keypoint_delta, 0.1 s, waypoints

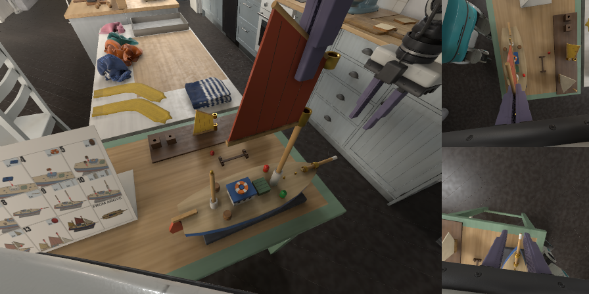R 382 333 370, -1 100 1, 37 1 -93, 36. L 109 120 233, -2 100 0, -37 0 93, 3. Base. Head 9 51. Camera 572, 0 77 63, 100 0 0

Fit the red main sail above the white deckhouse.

R500500500 L501518500499500495496500504 B500500500
